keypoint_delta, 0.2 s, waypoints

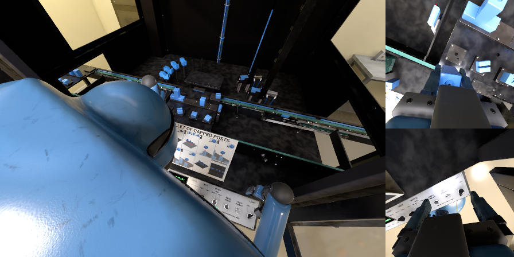R 334 741 112, 5 100 7, 81 0 -58, 94. L -214 592 657, 3 94 34, 100 0 -10, 42. Base. Head 51 53. Camera 854, 0 80 60, 100 0 0

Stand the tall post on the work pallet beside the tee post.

R500500500501500501500500500 L539488527495500498515500502 B500500500 E498500
